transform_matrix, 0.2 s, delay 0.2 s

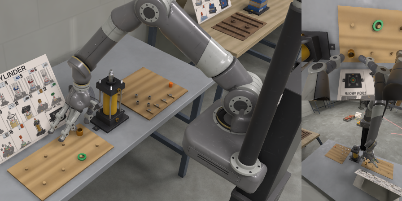R 604 188 64, 0 5 -100, 0 100 5, 41, tips 0 -33 176, 30 124 157, 0 31 178, -30 125 157. Base. Camera -253 967 1101, 44 -65 -62, -78 -62 10
matrix: -1.000 0.003 0.000 0.604 0.003 0.999 0.050 0.188 0.000 0.050 -0.999 0.064; gripper: 0.041; thumb: 0.000 -0.033 0.176; index: 0.030 0.124 0.157; middle: 0.000 0.031 0.178; ring: -0.030 0.125 0.157
base: 0.000 0.000 0.000

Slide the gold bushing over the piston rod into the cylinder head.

matrix: -1.000 0.003 0.000 0.608 0.003 0.999 0.050 0.188 0.000 0.050 -0.999 0.051; gripper: 0.042; thumb: 0.000 -0.034 0.176; index: 0.030 0.125 0.157; middle: 0.000 0.032 0.178; ring: -0.030 0.125 0.156
